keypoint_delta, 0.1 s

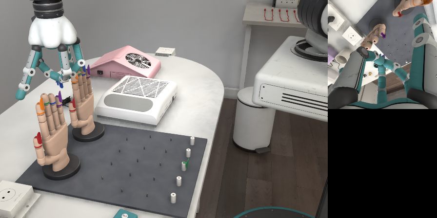R -242 329 709, 0 100 -2, 95 -1 -30, 0, tips 0 -7 132, 94 -31 143, 6 6 133, -5 5 133, -99 -32 140. Camera 598, 0 50 87, 100 1 0

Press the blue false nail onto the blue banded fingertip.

R478502510498501499498501499t500503497i500500500m496497495r503497497l498500499
